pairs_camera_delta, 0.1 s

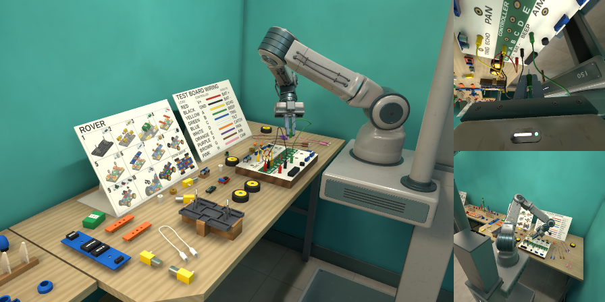R 243 -70 1364, 0 94 -33, 100 0 0, 11. Base. Camera 609, 2 -93 -38

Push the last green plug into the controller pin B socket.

position x=-15 y=+2 z=+14 rotation rx=-3.5 ry=+8.5 rz=+4.2 grip=-10 | base forward=+0 left=+0 turn_left=+0.0
